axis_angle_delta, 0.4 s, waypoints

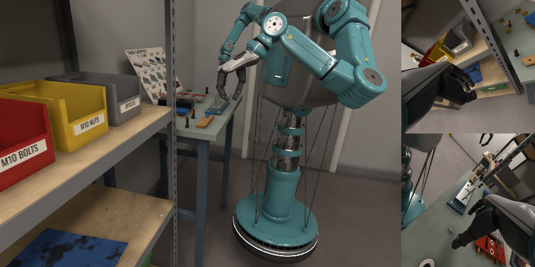R 238 -351 932, 0 0 -100, 59 81 0, 50, tips 15 0 126, 15 87 121, 6 43 75. L 446 287 1031, -1 -1 -100, -99 10 0, 12, tips 15 -34 124, 24 -60 125, 6 -60 125. Base. Camera 740 991 1210, -26 -89 -37, -96 26 3

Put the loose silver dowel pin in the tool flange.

right position: 0.0 0.0 -2.5; rotation: 0.43 -0.19 0.88 0.6; gripper: 3.4; thumb: 0.1 1.0 -1.2; index: 0.2 -1.7 -1.4; middle: 0.0 0.0 0.0
left position: 0.0 0.0 0.0; gripper: 1.2; thumb: 0.0 0.0 0.0; index: 0.0 0.0 0.0; middle: 0.0 0.0 0.1
base: 0.0 0.0 0.0
